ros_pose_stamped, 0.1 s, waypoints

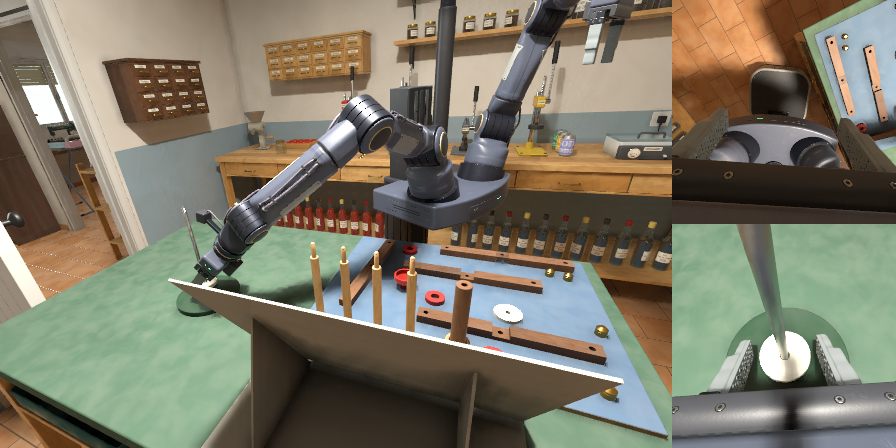R -70 -853 55, -58 -41 -70, -59 81 0, 63. L 378 -9 469, 0 0 -100, 0 -100 0, 110. Base. Camera 636 -957 459, -74 53 -42, 61 79 -7
right_pose: {position: {x: -0.0703, y: -0.8530, z: 0.0550}, orientation: {x: 0.285, y: -0.878, z: 0.117, w: 0.366}}
right_gripper: {position: 0.0629}
left_pose: {position: {x: 0.3779, y: -0.0086, z: 0.4689}, orientation: {x: -1.000, y: 0.000, z: 0.001, w: 0.001}}
left_gripper: {position: 0.1100}
base: {forward: 0.0000, left: 0.0000, turn_left: 0.000}

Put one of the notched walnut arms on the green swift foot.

right_pose: {position: {x: -0.0489, y: -0.8347, z: 0.0783}, orientation: {x: 0.286, y: -0.879, z: 0.119, w: 0.363}}
left_pose: {position: {x: 0.3776, y: -0.0086, z: 0.4689}, orientation: {x: -1.000, y: 0.000, z: 0.000, w: 0.000}}
base: {forward: 0.0002, left: -0.0005, turn_left: 0.001}
